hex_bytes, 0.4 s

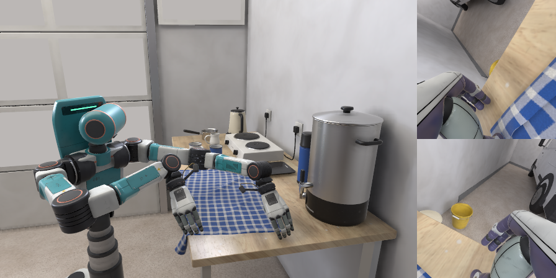R -46 520 778, 34 94 4, 21 -4 -98, 40, tips 15 20 122, 21 75 123, 4 75 123, -12 76 119, -28 77 107. L 241 582 830, 33 94 4, -7 -1 100, 49, tips 15 -16 122, 21 -80 123, 4 -80 123, -12 -81 119, -27 -82 106. Camera 1478, -1 28 96, 100 2 0

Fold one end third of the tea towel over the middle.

8008008008008008009228008008008008008008008008008008008008008008008017FC80F8008008007F97FE7DE7FD80781580080082F8008008308007FC83580B
